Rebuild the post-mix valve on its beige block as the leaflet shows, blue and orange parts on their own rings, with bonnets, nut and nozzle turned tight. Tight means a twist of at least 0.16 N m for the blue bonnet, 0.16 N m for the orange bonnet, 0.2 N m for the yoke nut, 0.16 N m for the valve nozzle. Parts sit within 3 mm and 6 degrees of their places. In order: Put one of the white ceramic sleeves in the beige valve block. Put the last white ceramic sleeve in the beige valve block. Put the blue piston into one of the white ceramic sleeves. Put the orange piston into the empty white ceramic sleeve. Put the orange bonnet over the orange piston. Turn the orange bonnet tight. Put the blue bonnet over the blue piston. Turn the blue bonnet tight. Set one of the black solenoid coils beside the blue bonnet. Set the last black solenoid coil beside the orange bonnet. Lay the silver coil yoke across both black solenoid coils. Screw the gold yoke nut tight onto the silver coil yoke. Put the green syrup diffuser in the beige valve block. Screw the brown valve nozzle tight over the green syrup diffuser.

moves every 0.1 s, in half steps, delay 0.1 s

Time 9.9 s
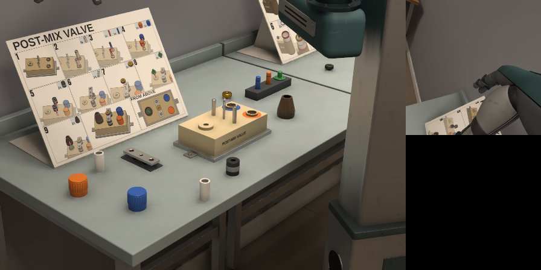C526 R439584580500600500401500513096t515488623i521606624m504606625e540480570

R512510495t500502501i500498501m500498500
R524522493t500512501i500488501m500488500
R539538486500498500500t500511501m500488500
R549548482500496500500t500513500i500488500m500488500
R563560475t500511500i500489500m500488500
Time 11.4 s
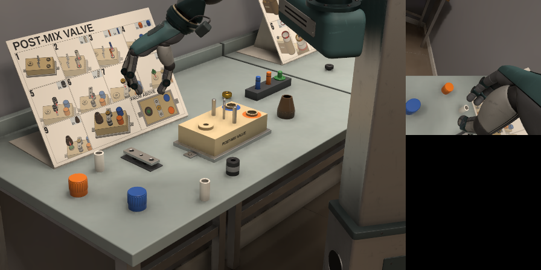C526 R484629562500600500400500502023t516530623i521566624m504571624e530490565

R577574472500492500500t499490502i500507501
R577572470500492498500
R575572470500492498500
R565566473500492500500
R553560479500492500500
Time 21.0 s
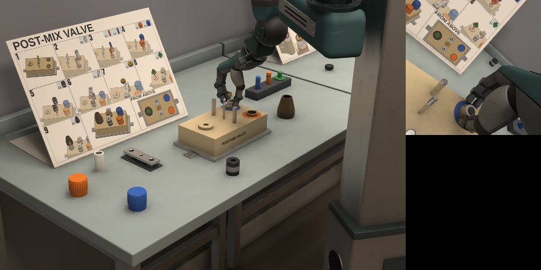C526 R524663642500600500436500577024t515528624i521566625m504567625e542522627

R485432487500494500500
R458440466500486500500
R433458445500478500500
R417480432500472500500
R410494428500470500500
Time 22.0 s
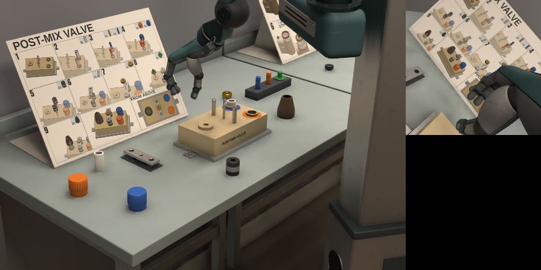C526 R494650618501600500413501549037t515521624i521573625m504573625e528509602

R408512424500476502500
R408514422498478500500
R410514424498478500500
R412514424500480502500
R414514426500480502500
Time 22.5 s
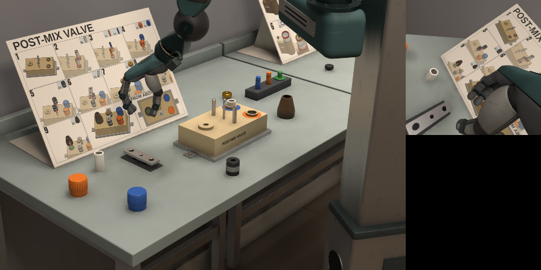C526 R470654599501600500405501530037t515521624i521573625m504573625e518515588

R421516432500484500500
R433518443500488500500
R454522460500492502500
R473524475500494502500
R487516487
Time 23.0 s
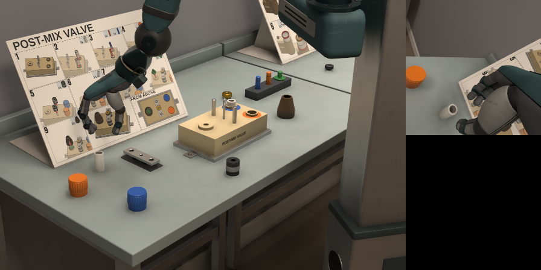C526 R452659584501600500401501517037t515521624i521573625m504573625e513524578

hold
R500500498
hold
R500502500t500502500i500497500m500497500
R500518500t500504500i500499500m500499500
R498534500i500497500m500496500
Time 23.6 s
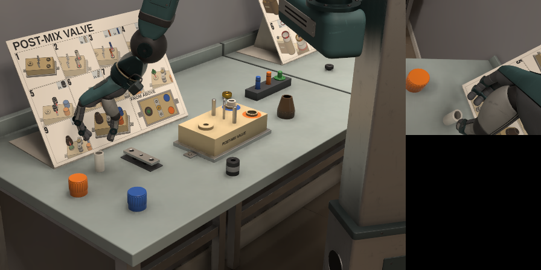C526 R450661583500600500401500515036t515521624i521572625m504572625e512527577

R498542500t500504500i500497500m500496500
R498540500m500496500
R500532500t500503500i500497500m500496500
R502522500t500503500i500497500m500496500
R500512500t500503500m500496500
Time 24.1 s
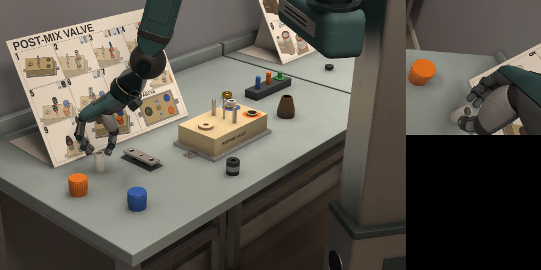C526 R450670583500600500401500515026t515526624i521568625m504567625e511535577

Rt500503500i500497500m500496500
Rt500503500i500497500m500495500
R502500500t500503500i500497500m500495500
Rt500499500i500497500m500501500
Ri500497500
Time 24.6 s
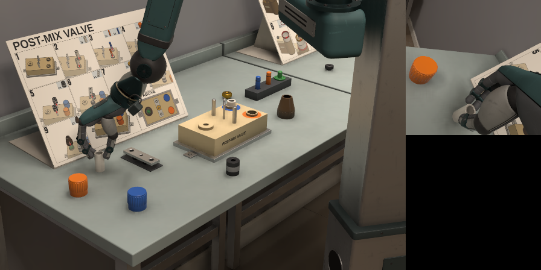C526 R450672583500600500401500515018t516530624i521563625m504561626e511537577

R500498500i500497500
R502484500i500496500
R506468504t500502500i500501500m500499500
R521456511500504500500t500506499i500499499m500497499
R539452522500506500500t500509498i500497499m500497499
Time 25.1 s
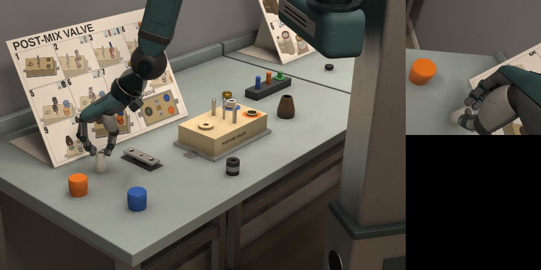C526 R451667583500600500401500516017t516530624i521560625m504562625e511531577

R564456537500510500500t500504500i500497500m500495500
R580462546500512500500i500498501
R591466552500514500500t499500501i500498501m500496500
R593468552500516498500t500502500i500497500m500495500
R593468554500518498500t500503500i500495500
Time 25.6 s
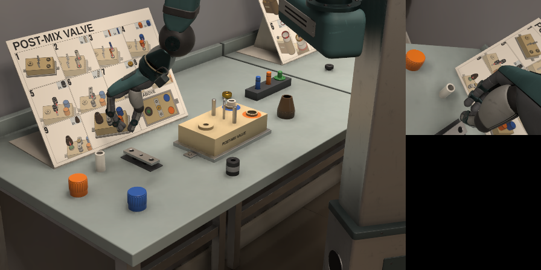C526 R466658592499600500403499524007t515535624i521557625m504557625e516520583

R591466554500518498500t500504500i500495500m500495500
R593466556500520500500i500496500
R593466556500520500500t500503500
R593468556500522498500t500504500
R593468556500522498500i500499500
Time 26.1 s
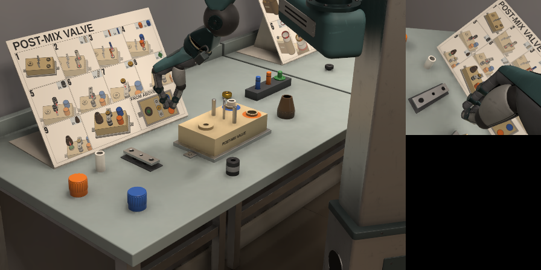C526 R492648606499600500409499542000t515539624i521551626m504551625e526507596

R593468556500524498500t500501500i500498500
R593468556500526500500t501506498i499494498m500498499
R595476555500528500500t501511496i499490496m500496498
R597488557500528498500t501510497i499493497m500497499
R595508557502528498500t501503499i500497499m500500501
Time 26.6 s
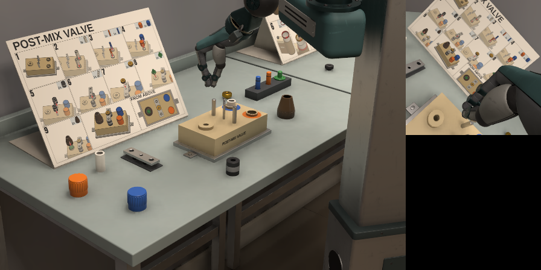C526 R514641618499600500420500560000t515541624i521550625m504549624e536500606

R589528554502530500500t501502499
R576544544500526500500i500498499m501500500
R560550535500520498500m500500499
R541548524500512498500t500503499
R525538515502508500500
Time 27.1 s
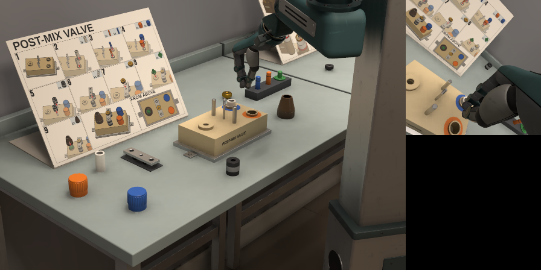C526 R534648629500600499436500577000t515541624i522551625m504549625e544509622

R512522509
R504508504
hold
hold
R490490494500496500500t501501500i499499500m500502501
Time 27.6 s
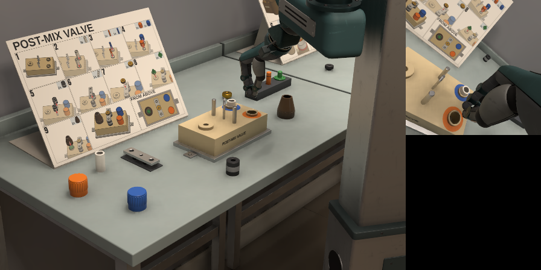C526 R537653631500600500438500579000t515541624i522551625m504550625e545515626

R477480487500492500500t500492501i500508501m500511502
R459474476500486500500t500483501i501518501m500516501
R444474467500480500500t500481500i500520500m500517500
R426482456500474500500m500514499
R411492448500470500500i499507499
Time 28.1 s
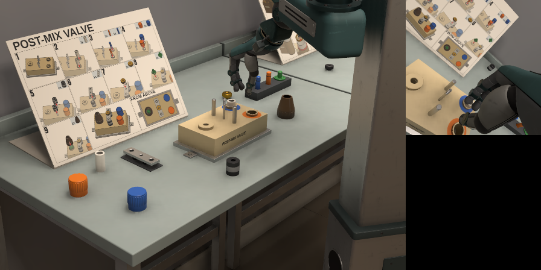C526 R530649627500600500431500573023t515527625i522566626m504565626e541510620

R403500445498470500500
R401504445498470500500
R403508443500472500500
R405512443500474500500
R403514443500476502500
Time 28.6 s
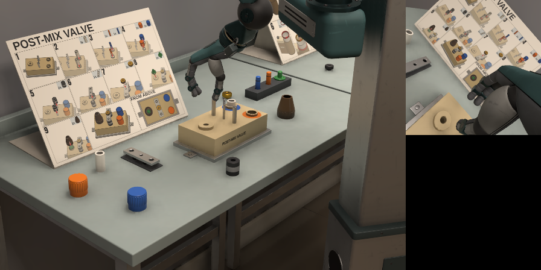C526 R506649614500600500415500552037t515521624i521573625m504573625e529508604

R403514441500476502500
R405514441500478500500
R405514443498480500500
R405514443498482500500
R405514443500482502500
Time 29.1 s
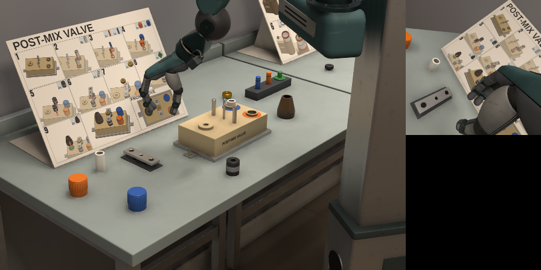C526 R481653600501600500406501534038t515521624i521573625m504573625e520513590

R405514445500482502500
R409514446500484500500
R417512450500486500500
R432512457500490502500
R452518468500494502500
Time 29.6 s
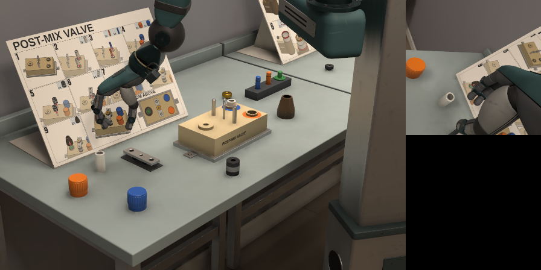C526 R458657587501600500402501519038t515521624i521573625m504573625e515520579

R471524479500496502500
R486516491
hold
hold
R502500500500500500500
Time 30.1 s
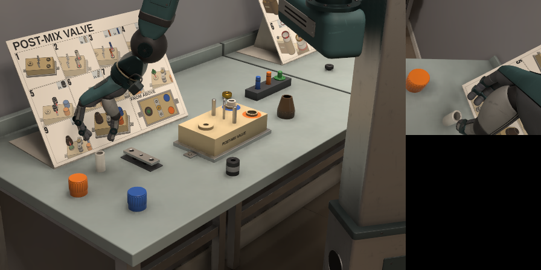C526 R450660582500600500401500515038t515521624i521573625m504573625e512526576

R500502500t500501500
R500518500t501505500i500497500m500499500
R500532500t500505500i500495500m500496500
R500542500t500504500i500495500
R500542500t500504500i500495500m500496500
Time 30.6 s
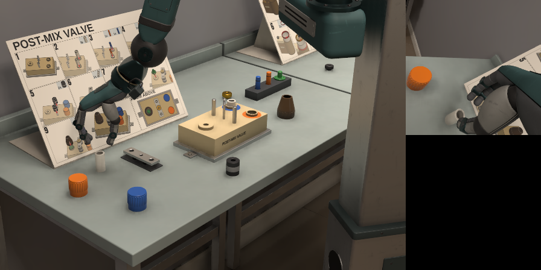C526 R450664582500600500401500515032t515524624i521571625m504572625e512529577

R502534500i500495500m500496500
R500522500t500503500i500495500m500496500
R500512500t500503500i500495500m500496500
Rt500504500i500495500m500496500
R502502500i500494500m500496500
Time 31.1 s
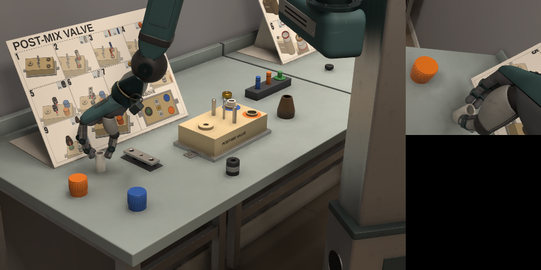C526 R450672582500600500401500515019t515529624i521562626m504565625e511537577

Rt500499500i500499500m500495500
Rm500495500
Rt500504499i500496499m500501500
R500498500t501511498i500493498m500500499
R500484500t500508498i500495498m500501499
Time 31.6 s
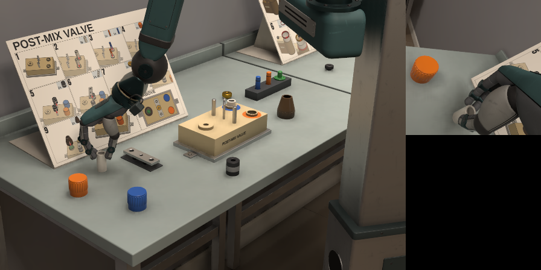C526 R450672582500600500401500515016t515529624i521559626m504562625e511537577

R504468504t500507498i500495498m500498499
R521454511500504500500t500507498m501497499
R541452522500506500500t501508498i499494499
R564456537500510500500m500496499
R580462546500512500500t501510498i499493498
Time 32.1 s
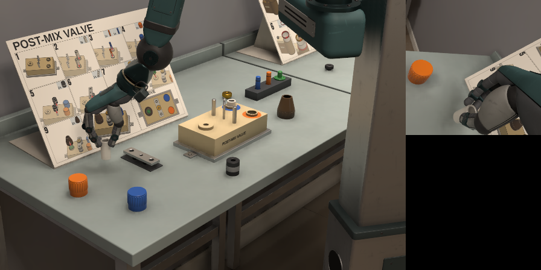C526 R456662585500600500402500518013t515532624i521558626m504563625e513525579

R589466552500514500500t501511497i500492497m500496498
R591466554500516498500t501512497
R593466554500518498500m501496498
R593466554500518498500
R591468556500518500500
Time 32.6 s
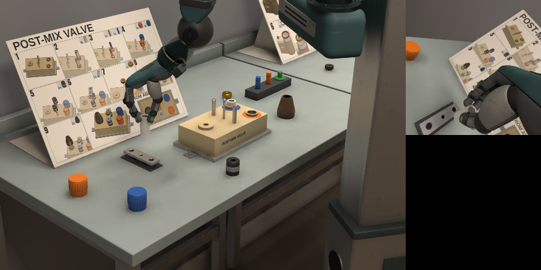C526 R476654597500600500405500530012t515532624i522557625m504562625e519515587

R591468556500520500500
R593468556500522498500
R593466556500522498500
R593466556500524500500
R593468556500526500500
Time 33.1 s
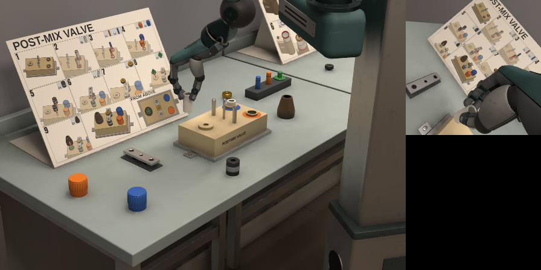C526 R502645611500600500413500549012t515532624i522557625m504562625e531503601

R595476557500528498500
R595488557500530498500
R593508558500530500500t502512496
R589528554502528500500
R576544546502524498500
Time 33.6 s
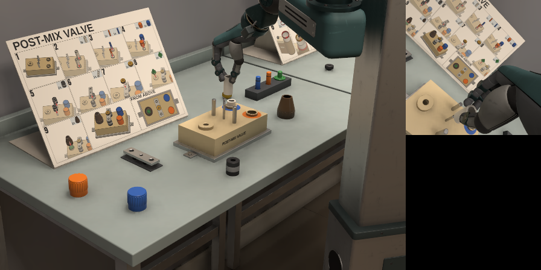C526 R523641623499600499427500568012t515532624i522557625m504562625e541501612

R560552537500520498500
R539548524500514500500
R525538515500508500500
R512522507
hold
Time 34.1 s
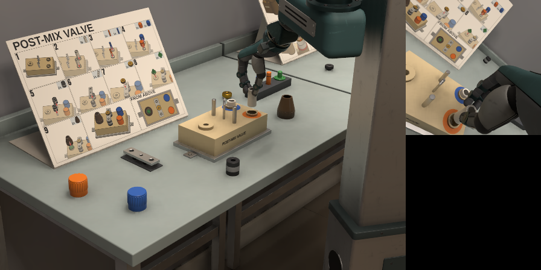C526 R536652630500600500438500579012t516532624i522557625m504562625e545514626

hold
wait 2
R500500500500500500500
R500504500
R496510500
R494514500500498500500
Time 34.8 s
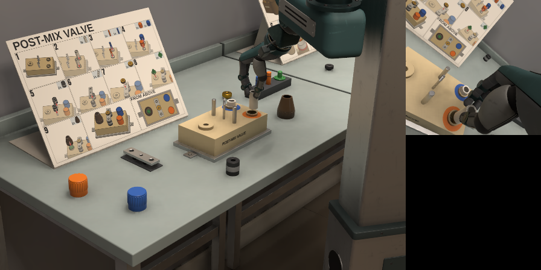C526 R537654631500600500438500579012t516532624i522557625m504562625e545515626

R496516500
R500520500
R502526500
R502530500
R502530498
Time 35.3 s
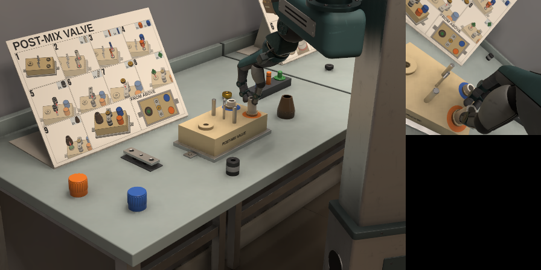C526 R536660631500600500438500578012t516532624i522557625m504562625e544522628

R502526498t503511497m500495498
R500516500
R500508500
hold
hold
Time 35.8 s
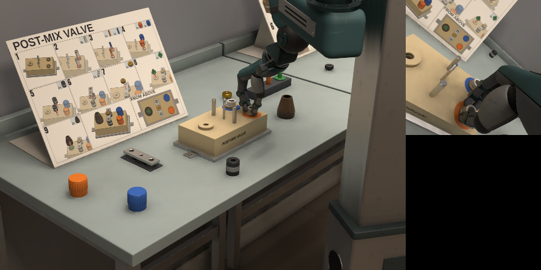C526 R536664631500600500438500578012t517532624i522557625m504562625e543526629

R502500500500500500500t500508498i499494498m500497499
Rt500503499i500498499m500499499
Rt500499500i500501500m500501500
R502498500t500497500i500503500m500503500
R500498500t500496500i500504500m500505500
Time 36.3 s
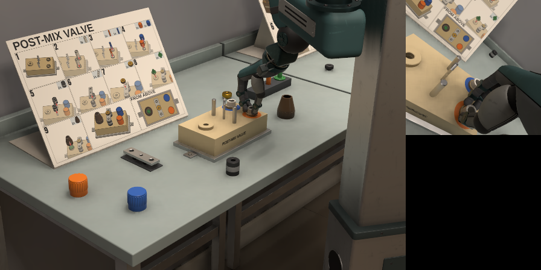C526 R536664631500600500438500578014t517531624i522558625m504562624e543526629

hold
Ri500503500m500501500
Rt499499500i500505500
Ri499504500m500500501
hold
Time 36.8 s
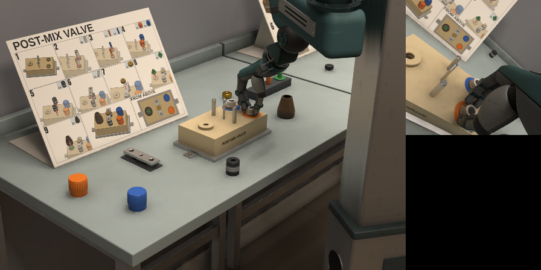C526 R536664631500600500438500578023t517527624i522564625m504566625e543526629

Rt499500500
hold
hold
R500484500
R502466506500502500500t499497500i500503500m500503500
R503454526500506500500
